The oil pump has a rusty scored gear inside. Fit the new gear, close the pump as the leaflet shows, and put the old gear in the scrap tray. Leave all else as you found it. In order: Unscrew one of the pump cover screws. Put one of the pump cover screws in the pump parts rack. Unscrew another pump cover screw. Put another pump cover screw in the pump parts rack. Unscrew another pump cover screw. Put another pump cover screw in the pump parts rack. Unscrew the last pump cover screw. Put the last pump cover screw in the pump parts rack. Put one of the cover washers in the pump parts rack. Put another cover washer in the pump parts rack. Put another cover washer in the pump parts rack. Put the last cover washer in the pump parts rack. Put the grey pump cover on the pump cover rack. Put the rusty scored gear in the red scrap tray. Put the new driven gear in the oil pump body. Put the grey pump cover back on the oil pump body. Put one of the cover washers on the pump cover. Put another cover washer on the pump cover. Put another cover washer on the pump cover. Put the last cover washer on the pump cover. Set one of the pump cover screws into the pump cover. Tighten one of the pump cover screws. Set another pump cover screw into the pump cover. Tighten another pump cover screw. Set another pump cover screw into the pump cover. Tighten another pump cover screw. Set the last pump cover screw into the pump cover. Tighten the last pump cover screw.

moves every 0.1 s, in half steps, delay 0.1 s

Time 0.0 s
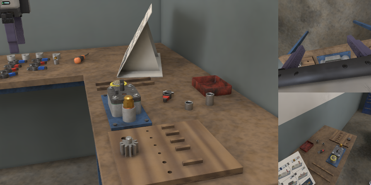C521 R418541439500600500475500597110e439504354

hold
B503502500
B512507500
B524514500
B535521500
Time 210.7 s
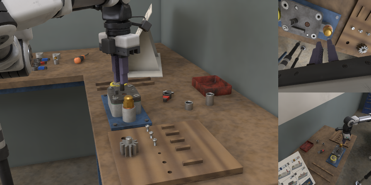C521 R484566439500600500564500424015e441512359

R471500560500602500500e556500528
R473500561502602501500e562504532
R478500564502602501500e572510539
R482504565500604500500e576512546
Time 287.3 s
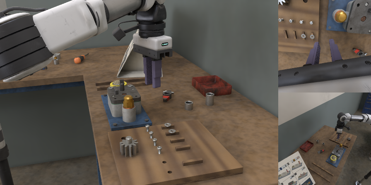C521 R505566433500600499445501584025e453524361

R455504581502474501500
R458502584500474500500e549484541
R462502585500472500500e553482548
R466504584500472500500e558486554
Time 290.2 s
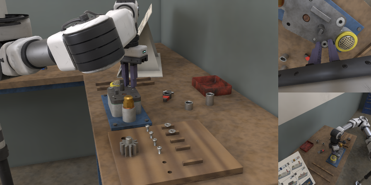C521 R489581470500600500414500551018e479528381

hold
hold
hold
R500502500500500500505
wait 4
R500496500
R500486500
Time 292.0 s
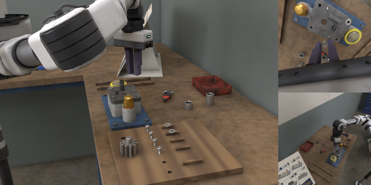C521 R495567458500600500421500561017e470525372

R541504412498528499500
R539506411498528499500
R539508411500526500500
R539508411500526500500
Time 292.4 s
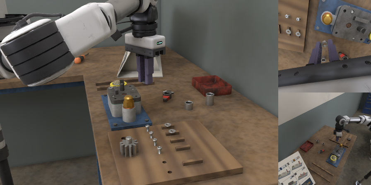C521 R503568439500600500435500576017e458527363

R539508411498526499500
R542512410498528499500
R543516412498528499500
R540522416500526500500
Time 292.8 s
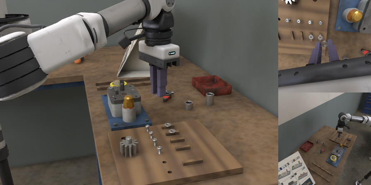C521 R511570420500600500451500587017e449531357

R537538427501526498500
R533556443498526499500
R520562466498520499500
R510558486500514500500
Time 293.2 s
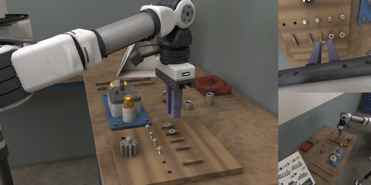C521 R519578404499600500468500595017e445536354

R503548497501508498500
R502538501
R499524502
R500512500
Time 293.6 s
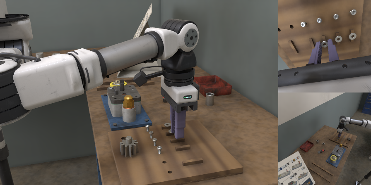C521 R520589402500600500475500597017e444541354

hold
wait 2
R500500500
R500502500
hold
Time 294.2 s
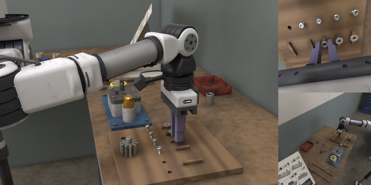C521 R520590402500600500475500597017e444542353

R500502500
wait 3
R500500500500500500515
R500500500500500500508
hold
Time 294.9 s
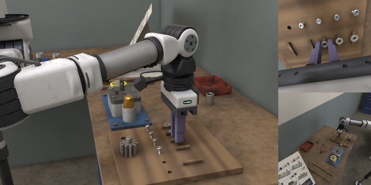C521 R520591402500600500475500597018e444542353

hold
R500500500500500500495
hold
hold
hold
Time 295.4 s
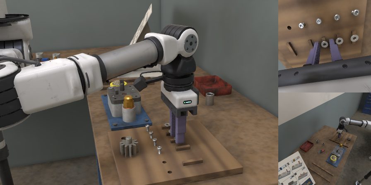C521 R520591402500600500475500597025e444542353

hold
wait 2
R500494500
R498484499500500500503
R498470499
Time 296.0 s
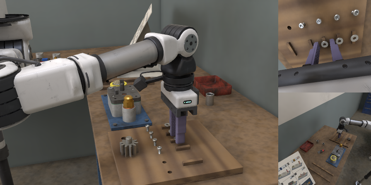C521 R520590402500600500475500597027e444541353

R500456500
R499444504500504500500
R493434510499510502496
R476434527500516500500
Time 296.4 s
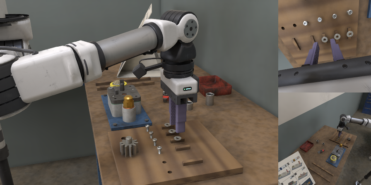C521 R520581403500600500476500597030e444537354

R458442544500520500500
R446460560500522500500e491460504
R440474566500524500500
R436484572500524500500
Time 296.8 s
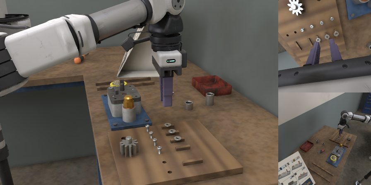C521 R512569411500600500489500599025e443529355

R436488572501524502500
R437492570501524502500
R435496569502524501500
R437498570500524500500
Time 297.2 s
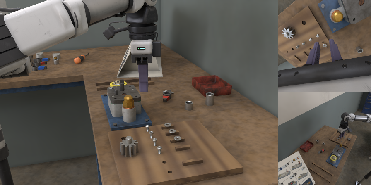C521 R499567426500600499507500600025e444522357

R438500572500524500500e515460521
R438500574502524501500e519454528
R439498576502524501500e538474529
R444500580501524502500e561496536
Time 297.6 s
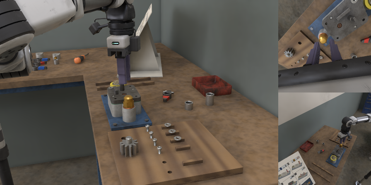C521 R484566443501600499527501596025e449513362

R452506582501522502500e581510545
R462514583502522501500e584508555
R475524576502522501500e583512559
R485542552502520501500e558516543
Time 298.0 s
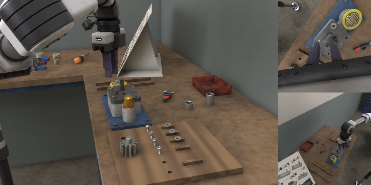C521 R476567459500600499541501591025e462514370

R495552526500514500500e531516521
R497548510e514514508
R499534504e508512502
R500520500502500501500e503508497
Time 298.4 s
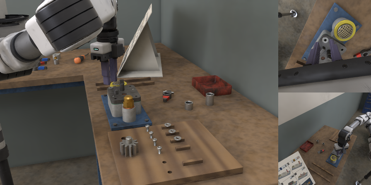C521 R474577466500600499550501587025e471516376

R500510500
R502504501
hold
hold
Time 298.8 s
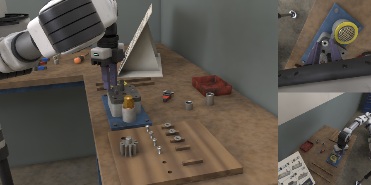C521 R474580466500600500550500587025e471518376

hold
R500502500
R499504502
R499506502
R500506500
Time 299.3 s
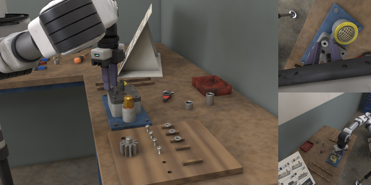C521 R474581466500600500550500587025e472518376

hold
R500504500
hold
hold
R500504500500500500495
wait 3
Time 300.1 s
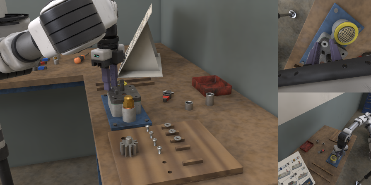C521 R474581466500600500550500587021e472518376

R500504500500500500495
hold
R500504500500500500495
hold
R500504500500500500495
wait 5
R500496500
R500488500
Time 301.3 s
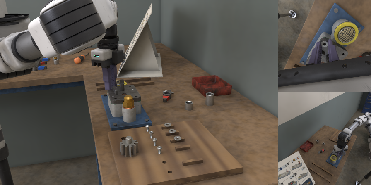C521 R474581466500600500550500587017e472518376

R500472500
R501460496
R508452486500496500500
R516450473500492500500
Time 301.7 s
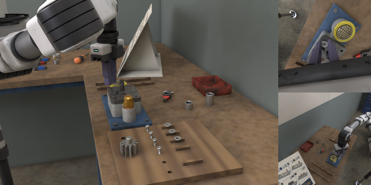C521 R474575466500600500550500586017e470516376

R530460452500486500500
R543478435500480500500
R548492426499478502500
R548498424498478499500e454536456
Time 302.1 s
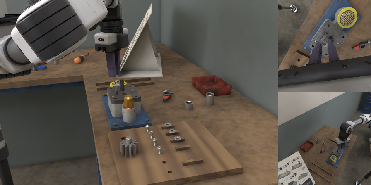C521 R480567457500600501541499591017e463520368

R551502423498480499500e442506461
R551502423498480499500e445502468
R555502424498478499500e449496473
R556506424498478499500e454496479
